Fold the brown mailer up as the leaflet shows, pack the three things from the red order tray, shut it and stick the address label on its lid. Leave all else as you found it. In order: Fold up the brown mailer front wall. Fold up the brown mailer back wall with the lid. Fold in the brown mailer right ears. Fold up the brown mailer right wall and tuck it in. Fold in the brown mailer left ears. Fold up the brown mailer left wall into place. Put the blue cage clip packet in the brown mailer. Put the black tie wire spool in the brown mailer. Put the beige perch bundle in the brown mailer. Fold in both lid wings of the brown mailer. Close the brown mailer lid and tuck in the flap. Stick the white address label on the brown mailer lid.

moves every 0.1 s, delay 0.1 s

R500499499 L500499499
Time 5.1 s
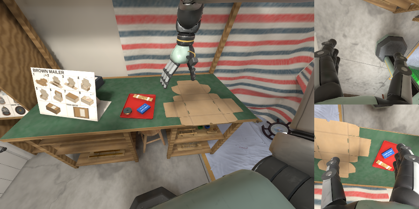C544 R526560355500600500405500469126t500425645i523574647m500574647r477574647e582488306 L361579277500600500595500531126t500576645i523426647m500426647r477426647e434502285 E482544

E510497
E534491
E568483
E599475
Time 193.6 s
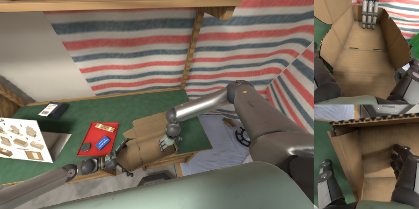C550 R524679313504600501406504467126t500410637i523564646m500564646r477566646e583570327 L461674293590531532533500406126t500601627i523400630m500401631r477400630e368591228 E490550

Lt500488510i500512508m500498499r500512508
Ri500500501m500500501r500497501 L502499499t500498501i500511507r500511507
Ri500499502r500495501 Li500509506r500510507
Rm500501502r500493502 L503500500i500501500r500510506
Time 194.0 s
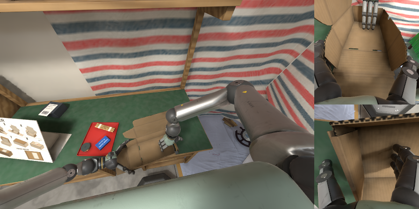C550 R524679313504600501406504467126t500410637i523564646m500563646r477566646e583570327 L462674293590531531533500406126t500593634i523412638m500402632r477414639e368591228 E490550

R501505499i500500502m500501502r500493502 Lm500498498r500511506
Rm500502501 L503500500r500512505
Ri500501500m500503500r500498501 L503500500t500495503i500504502m500501500r500501500
L504499500t500494504r500496498
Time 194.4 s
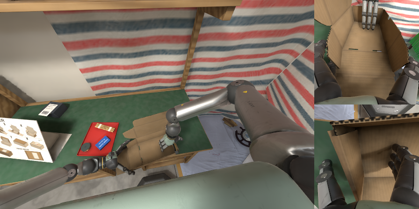C550 R524679313503600501406503467126t500410637i523563648m500563648r477561648e584570327 L462674293590531532533500406126t500595631i523412638m500401630r477424645e368592228 E490550

L504499501t500493505i500505504m500502502r500496499
Ri500501498m500502498r500506498 L504499501t500496503i500503502r500500501
Ri500504496m500505496r500508497 L504500501t500498501r500503501
Ri500506496m500506496r500511496 L505500501t500499501i500504502m500501501r500504502
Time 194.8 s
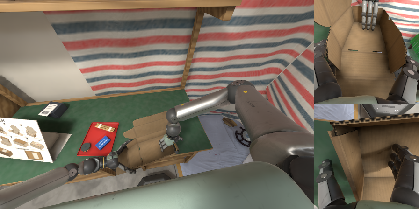C550 R524679313503600501406503467126t500410637i523564647m500563647r477562647e584570327 L464674294590531531533500406126t500590635i523415640m500403632r477420644e368592229 E490550

Ri500502498m500505496r500512496 L506499501r500503501
Ri500499501m500499500r500512497 L506499501m500501500
Ri500497502m500497502r500506500 L507499501
Ri500493504r500497502 L509499502i500504502m500501500
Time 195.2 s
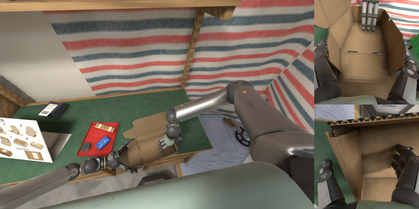C550 R524679313504600502406504467126t500410637i523567644m500567644r477573643e583570327 L465674294590531532533500406126t500590635i523416640m500404633r477423645e369593229 E490550

Ri500493504m500496503r500492503 L511499503r500502501
Ri500493504m500495504r500492502 L513499503
Ri500493504m500494504 L513499502t500497502
Ri500493504m500493504 L509499501
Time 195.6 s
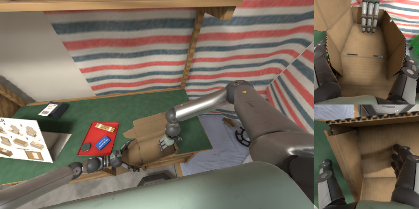C550 R524679313504600501406504467126t500410637i523565647m500565647r477566646e584570327 L469674296590531532534500406126t500590636i523415640m500405633r477423645e370595230 E490550

Ri500493502m500493502 Lt500498501i500506503
Ri500493501m500493501 L505499499i500507504
Lt500501500r500503501
Li500508504
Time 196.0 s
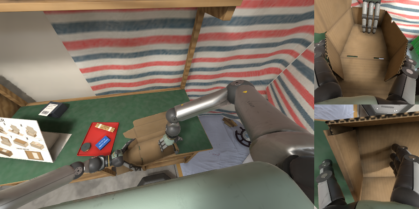C550 R524679313503600501406503467126t500410637i523562648m500563648r477565646e584570327 L470674296589531532534500406126t500588637i523415640m500405633r477423645e371596230 E490550

L503499498
L497499496i500507503
L491499494t500499500
L487500493t500497501i500508504m500502501r500504502
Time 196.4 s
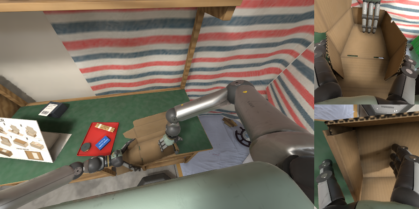C550 R523679313503600501406503467126t500410637i523563648m500563648r477565646e584570327 L468674295590531532534500406126t500589636i523416641m500405633r477424645e370595229 E490550

L485501493
L488500495t500497502i500504502m500502501
L490500496t500497502i500503502m500502501
L494499497t500497502r500501500
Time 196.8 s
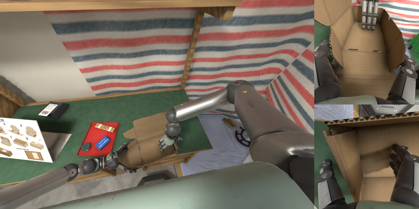C550 R524679313503600501406503467126t500410637i523563648m500563648r477565646e584570327 L462674293590531531533500406126t500586638i523420643m500407634r477427647e368592228 E490550

L497499498t500496503i500504502m500503502r500502501
L499499499t500495503i500505502m500503502r500503501
Lt500494503i500506503m500504502r500504502
Lt500493503i500507503m500505502r500505501
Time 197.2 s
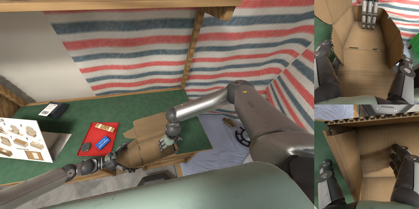C550 R524679313503600501406503467126t500410637i523563648m500563648r477565646e584570327 L461674293590531531533500406126t500581641i523423644m500410636r477430648e368591227 E490550

Lt500493503m500505502r500505501
Lt500494503i500506503m500504502r500504501
Lt500493503i500507503m500504503r500504500
Lt500492504i500508504m500505504r500505501
